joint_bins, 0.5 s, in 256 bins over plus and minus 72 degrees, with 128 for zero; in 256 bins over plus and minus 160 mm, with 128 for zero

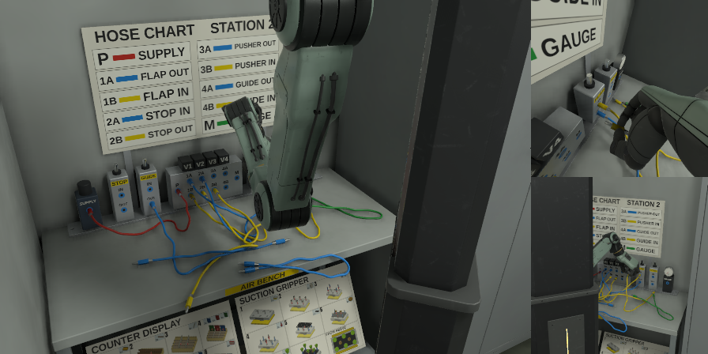R joints 55 14 95 -25 -87 81, 353 -511 115, 32 -10 -94, -67 -73 -15, 0, tips 23 43 128, 25 66 131, 8 54 75, -14 52 67. Torso joints 761. Base. Camera -57 642 733, 28 -84 -46, -95 -32 0

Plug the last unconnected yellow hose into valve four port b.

119 128 114 133 132 147 0 128 128 128 128 128 128 128 128 128 128 128 128 128 128 128 128
